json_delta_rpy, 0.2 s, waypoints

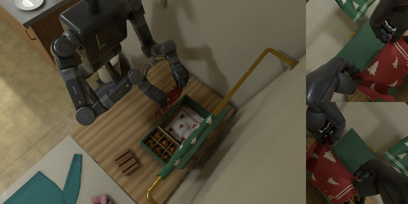R 482 -25 1042, 29 -1 -96, 91 30 28, 0, tips 16 45 122, 22 60 126, 3 58 125, -12 52 122, -27 54 110. L 484 133 1042, 29 0 -96, -91 30 -28, 0, tips 17 -45 121, 23 -60 125, 4 -58 125, -12 -53 122, -27 -54 109. Base. Camera 702 -439 2052, -23 35 -91, 75 66 7

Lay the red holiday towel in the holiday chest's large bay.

{"right": {"position": {"x": -4.9, "y": -2.9, "z": 2.2}, "rotation": {"roll": 0.5, "pitch": -0.2, "yaw": 0.1}, "thumb": {"thumb_x": 4.2, "thumb_y": 25.9, "thumb_z": -14.0}, "index": {"index_x": -1.9, "index_y": -19.8, "index_z": -8.2}, "middle": {"middle_x": 1.0, "middle_y": -9.9, "middle_z": -4.6}, "ring": {"ring_x": 0.0, "ring_y": -0.1, "ring_z": 0.0}, "little": {"little_x": 0.1, "little_y": 0.9, "little_z": 0.0}}, "left": {"position": {"x": -5.0, "y": -2.5, "z": 2.6}, "rotation": {"roll": 0.2, "pitch": -0.1, "yaw": 0.0}, "thumb": {"thumb_x": 2.2, "thumb_y": -24.7, "thumb_z": -13.9}, "index": {"index_x": -2.5, "index_y": 19.5, "index_z": -8.2}, "middle": {"middle_x": 0.6, "middle_y": 8.8, "middle_z": -4.1}, "ring": {"ring_x": 0.1, "ring_y": 0.6, "ring_z": -0.3}, "little": {"little_x": 0.2, "little_y": -0.9, "little_z": 0.0}}, "base": {"forward": 11.7, "left": 8.8, "turn_left": 0.1}}
